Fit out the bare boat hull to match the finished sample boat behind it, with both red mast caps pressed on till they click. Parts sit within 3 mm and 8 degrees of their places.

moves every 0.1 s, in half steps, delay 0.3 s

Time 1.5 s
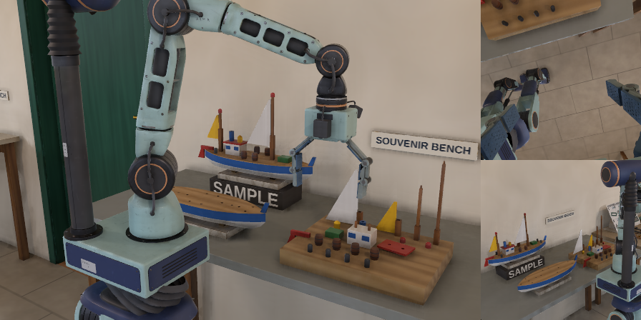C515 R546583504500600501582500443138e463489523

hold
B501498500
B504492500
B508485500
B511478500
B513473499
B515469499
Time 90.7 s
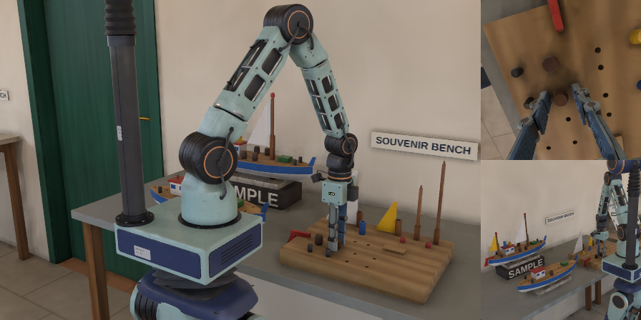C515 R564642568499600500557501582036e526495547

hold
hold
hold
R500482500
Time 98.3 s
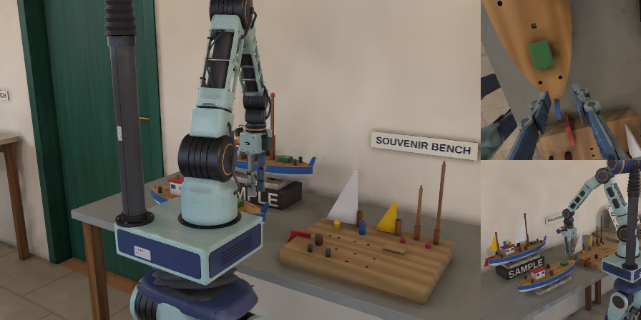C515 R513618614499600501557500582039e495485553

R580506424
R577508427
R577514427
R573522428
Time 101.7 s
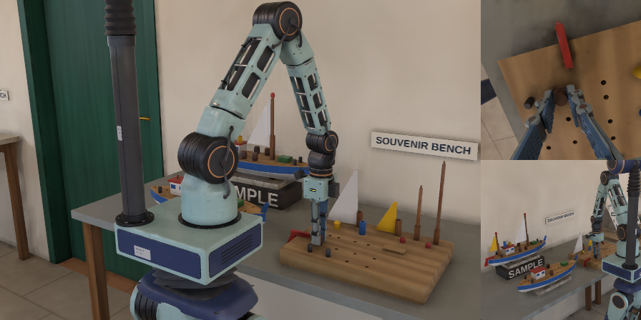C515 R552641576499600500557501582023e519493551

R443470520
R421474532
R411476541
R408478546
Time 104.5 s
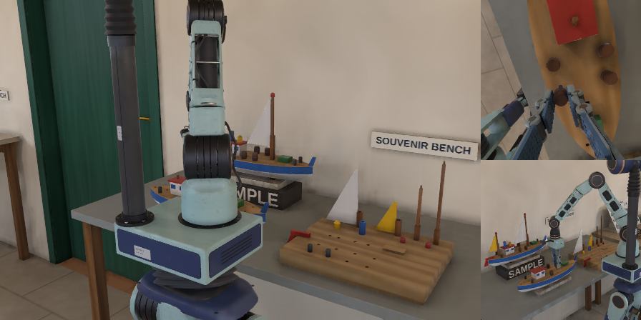C515 R464621630499600500557500582023e476490567

R500512500
R500508498
R500508500
R500510500
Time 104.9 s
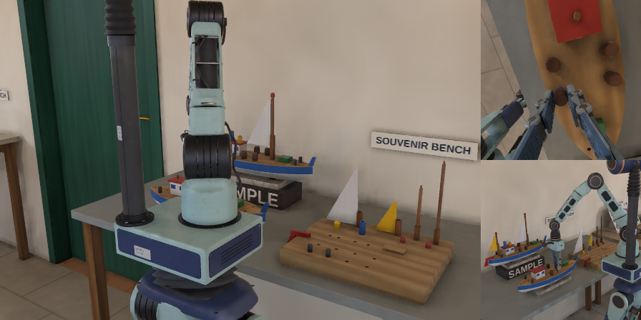C515 R464625629499600500557501582023e476492569

R500512500
R500516500
R502520500
R502514500
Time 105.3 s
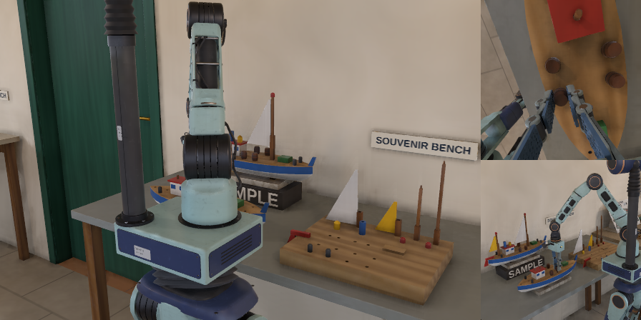C515 R464627629499600500557500582023e476493571

hold
hold
R500502498500500500515
hold
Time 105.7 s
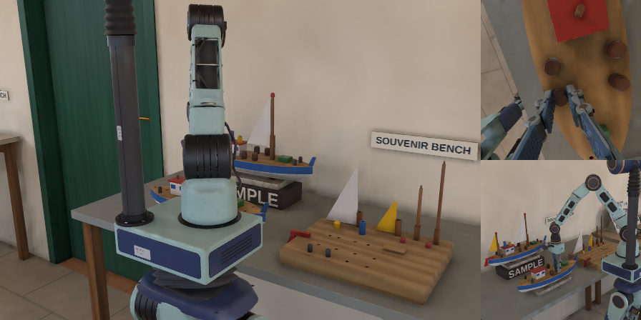C515 R464629629499600501557500582023e476494572

hold
R500500500
hold
hold
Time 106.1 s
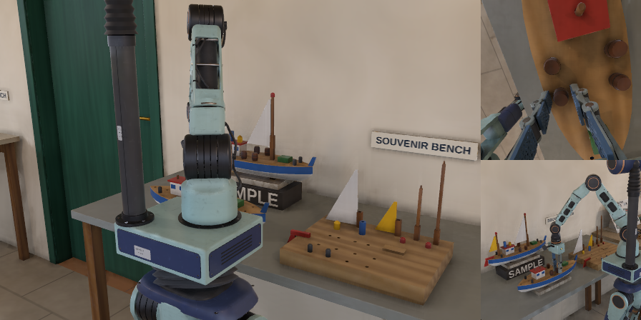C515 R464630629499600501557500582038e476494572

R500482500
R502464500
R509458494
R519466485
R540478469
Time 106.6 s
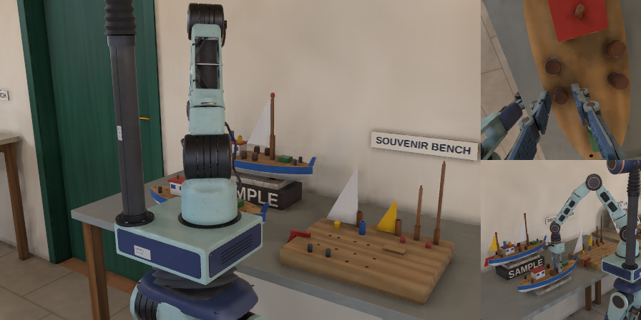C515 R464626629499600501557500582038e477492570

R560490452
R574498442
R581502438500500500503
R585506435
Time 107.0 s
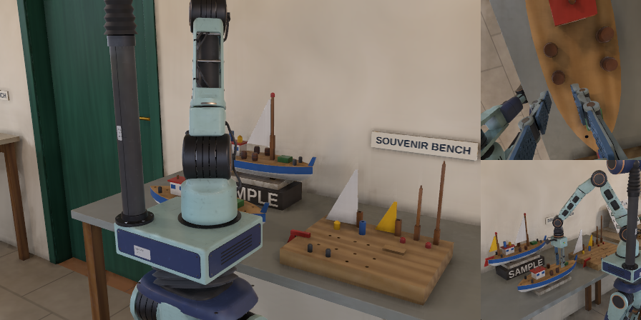C515 R472621623499600501557500582038e480487562

R584508433498500499495
R584508433
R584508433500500498493
R584508433
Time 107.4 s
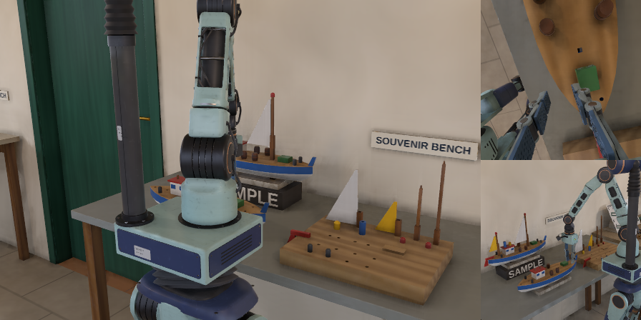C515 R490622609498600501557500582040e486484553

R586510433
R585510435
R584510433498500499497
R583510436
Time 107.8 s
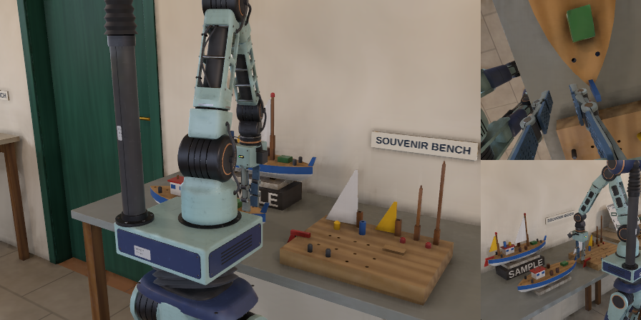C515 R508624594499600501557500582033e491482546

R583510436e525504492
R583510436
R582510434
R584514431
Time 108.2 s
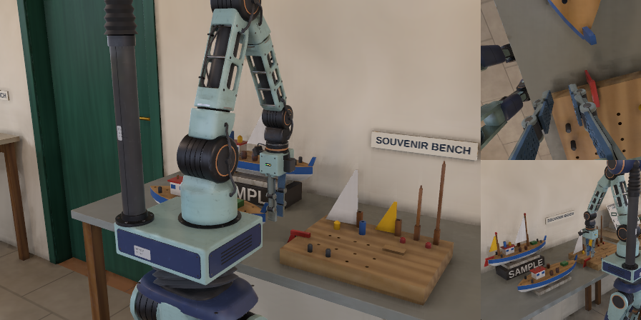C515 R527626580498600501557500582031e497482543

R580516434
R578520439
R571522447
R550524463
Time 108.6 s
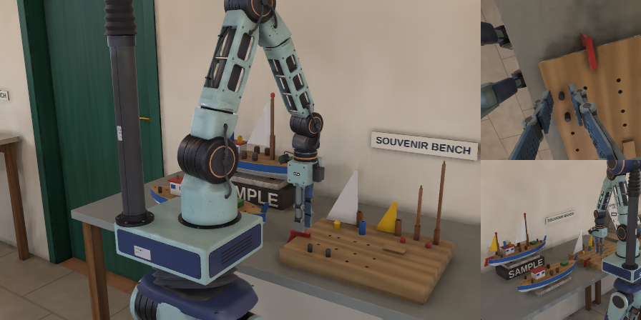C515 R544629566498600501557500582031e507484540

R526524479
R511518493
R504510499
R500504500
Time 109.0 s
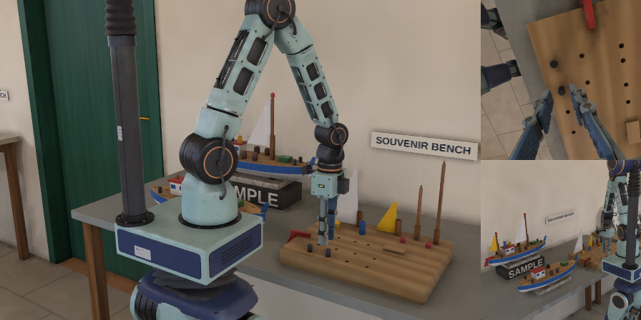C515 R555634557498600501557500582030e516488540

hold
hold
hold
R500512500
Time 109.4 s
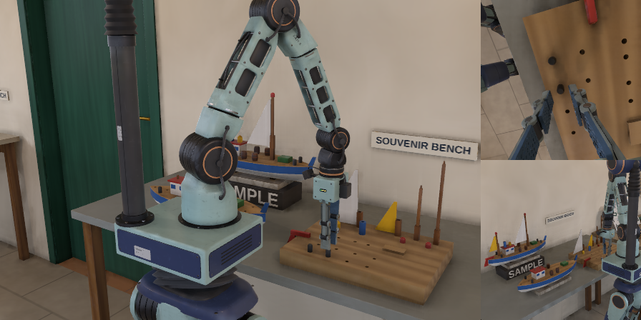C515 R556635557499600500557500582030e518488540

R500526500
R500530502
R500528500
R500516500
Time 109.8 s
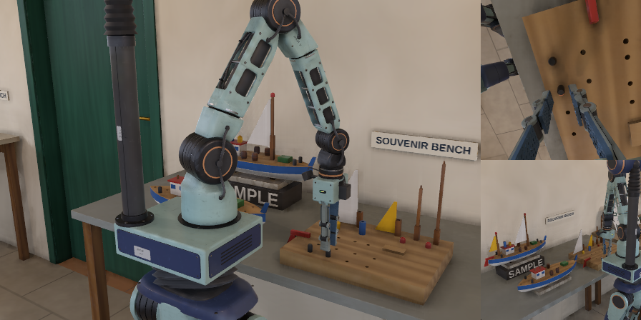C515 R556638557499600500557500582031e520490541

hold
R500500500
R500500500500502500476
hold
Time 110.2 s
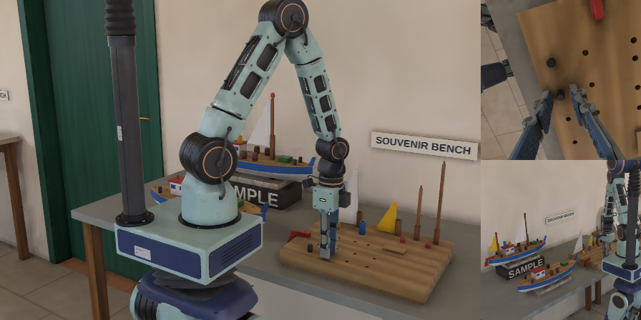C515 R556642557499600500557500582031e523492543

hold
hold
hold
hold
hold
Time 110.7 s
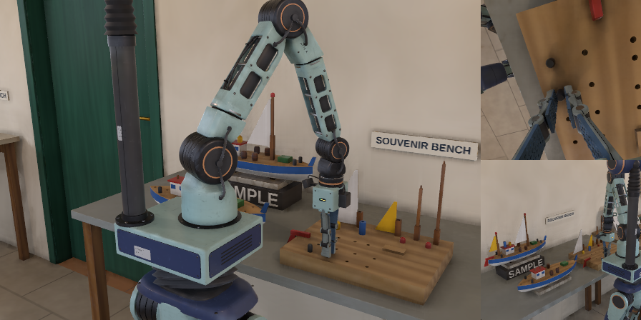C515 R556642557499600500558500582013e523492543

hold
R500484500
R499466502
R494458518
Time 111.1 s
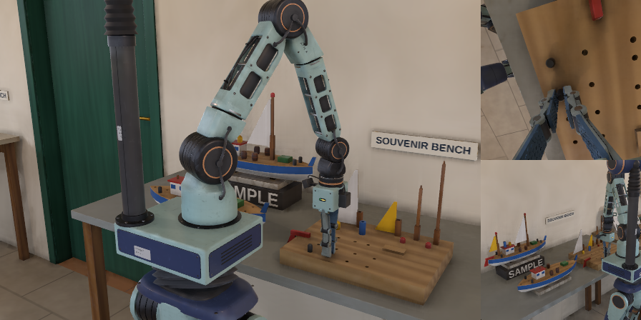C515 R556642557499600500558500582012e523492543

R491460539
R482462566
R470464584
R459466591
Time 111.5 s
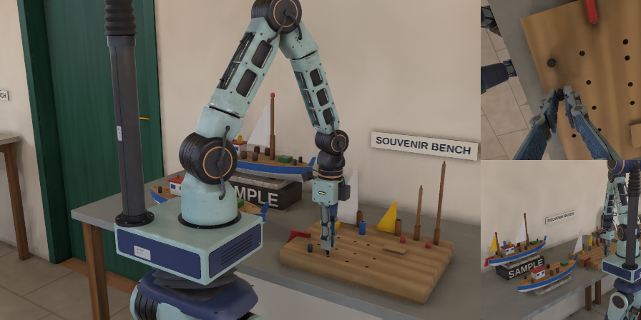C515 R555635559499600500558500581012e516488542

R453468590
R446470590
R442472589e462496522
R437474586e464496521
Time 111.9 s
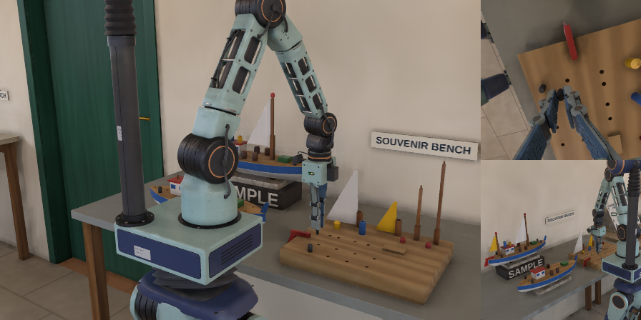C515 R548627577500600500558501582012e507486546

R434476581e469498518
R429476580e471498516
R425476579e471500518
R422480573
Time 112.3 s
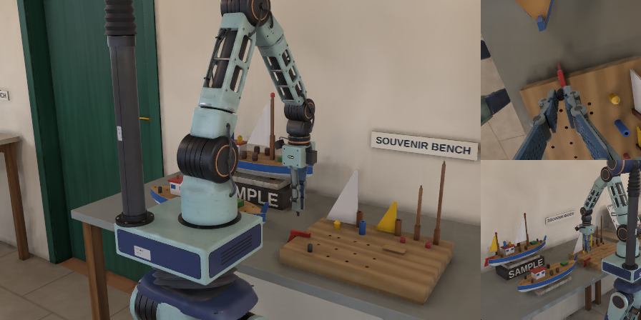C515 R535621596500600500558500581012e499485551

R421486570
R424498558
R431512546
R455526528
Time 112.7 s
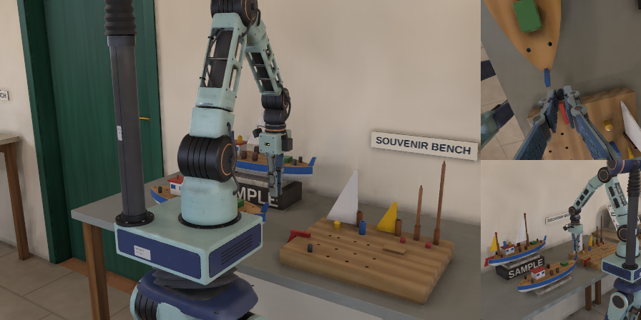C515 R519616612500600500558500582012e493485555

R478532512
R493522504
R498510499
hold
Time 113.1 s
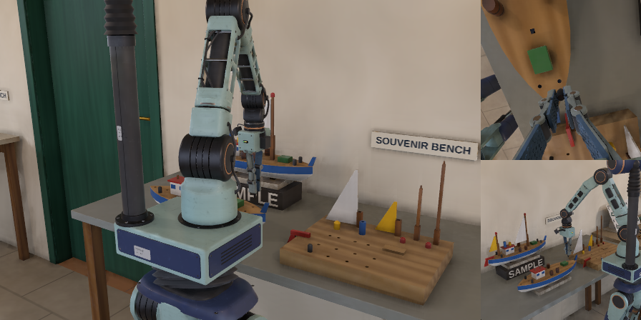C515 R506620621500600500558501582012e491488561

R502502500
hold
hold
hold
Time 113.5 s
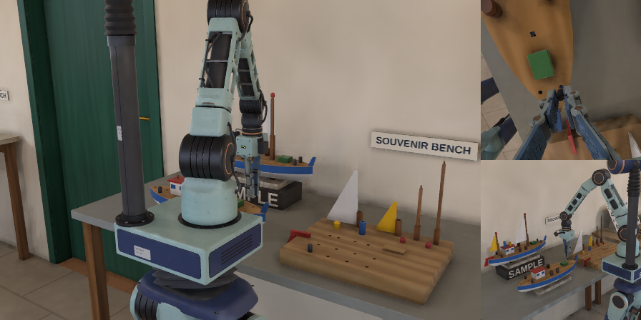C515 R506622621499600500558500582012e491488562

R500508500
R500514498
R500516498
R500514500
R500510500
